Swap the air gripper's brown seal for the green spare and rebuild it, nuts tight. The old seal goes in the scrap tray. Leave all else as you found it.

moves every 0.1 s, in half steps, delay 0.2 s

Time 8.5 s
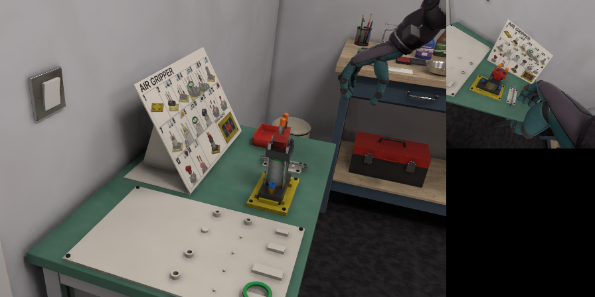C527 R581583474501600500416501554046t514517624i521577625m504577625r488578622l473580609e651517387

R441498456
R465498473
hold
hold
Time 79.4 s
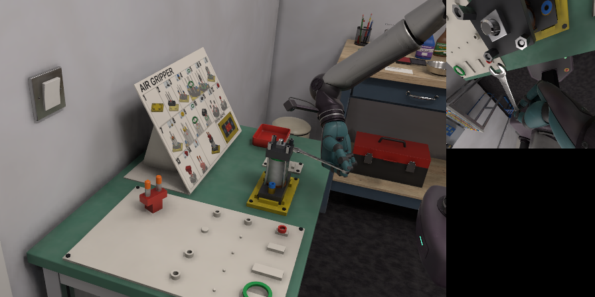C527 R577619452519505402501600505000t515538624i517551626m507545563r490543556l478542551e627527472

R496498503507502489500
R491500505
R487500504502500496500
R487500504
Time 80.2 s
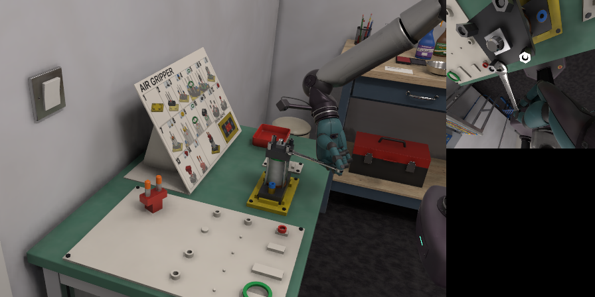C527 R573618453518509402508599510000t516538624i517551626m507545563r490543556l478542551e624527472

hold
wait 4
R503504504498494512500
R507510509497488522500
R508514517499480524500
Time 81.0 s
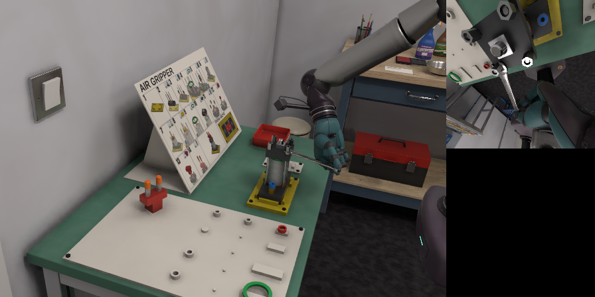C527 R573618453518509402508599510000t516538624i517551626m507545563r490543556l478542551e624527472

R511514526501472522500
R510510532502468514500e492520527
R510506534501464508500
R509502539500464502500
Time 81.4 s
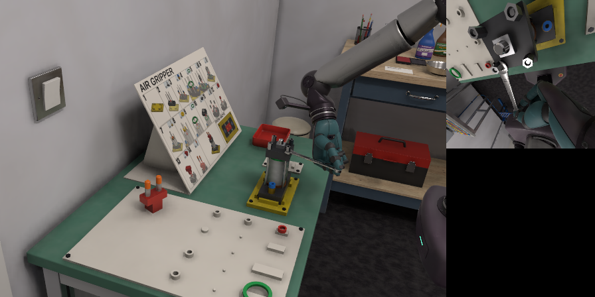C527 R574621456528511405494599510000t517538624i517551626m507545563r490543556l478542551e624529475

R509500541500464500500
R507500543500462500500t499514495
R505500543500462500500
R501500540500462500500
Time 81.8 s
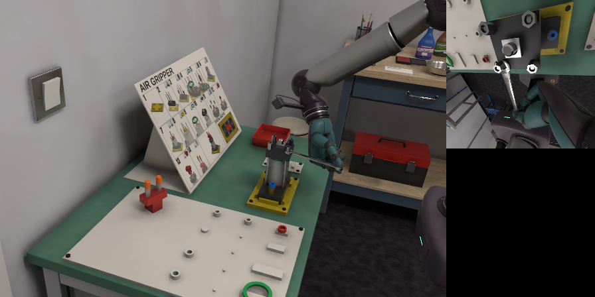C527 R576621461546511412491599508000t517538624i517551626m507545563r490543556l478542551e620533479

R499500538500462500500
R497498538500462500500
R497498536500462500500
R495498536500464500500
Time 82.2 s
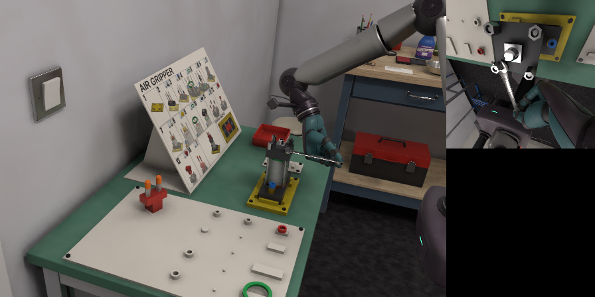C527 R577621468563511424489599506000t516538624i517551626m507545563r490543556l478542551e616537482

R494500531500464500500
R492498527500468500500
R493498521500474500500
R496498514500482500500
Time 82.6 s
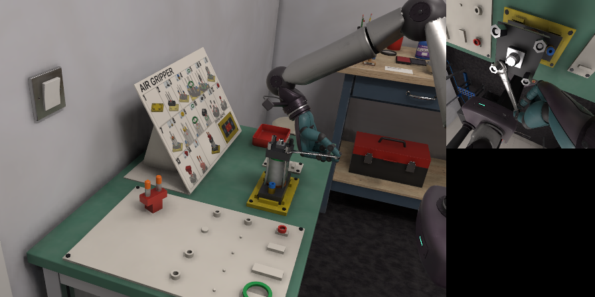C527 R576621475577511438488599504000t516538624i517551626m507545563r490543556l478542551e611540484

hold
R500500502
hold
hold
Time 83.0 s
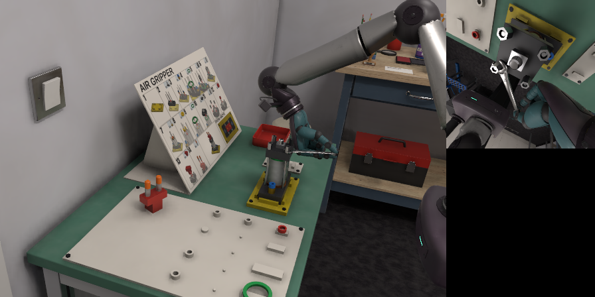C527 R576621477583511445488599502000t516538624i517551626m507545563r490543556l478542551e609541484

hold
hold
R507498495502506502500
R511496491502512502500
R519486494502512498500
